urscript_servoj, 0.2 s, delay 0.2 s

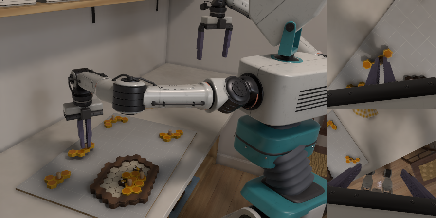R joints 116 4 -77 66 -70 112 -110, 441 10 328, 0 0 -100, 0 -100 0, 128. L joints -45 97 37 80 97 -82 -7, 392 595 52, 0 0 -100, -2 -100 0, 11. Torso joints 280. Base. Camera -579 840 650, 78 -46 -41, -48 -87 5
servoj([2.0301, 0.0615, -1.3523, 1.1538, -1.2237, 1.9620, -1.9281]) # right
rq_move(0) # right
servoj([-0.7922, 1.6960, 0.6440, 1.3990, 1.6869, -1.4372, -0.1174]) # left
rq_move(232) # left
set_torso([0.280])
set_base([0.000, 0.000, 0.0000])

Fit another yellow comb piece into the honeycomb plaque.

servoj([2.0310, 0.0614, -1.3520, 1.1524, -1.2235, 1.9628, -1.9292]) # right
servoj([-0.5722, 1.3690, 0.8441, 1.6335, 1.4141, -1.8420, -0.6293]) # left
rq_move(244) # left
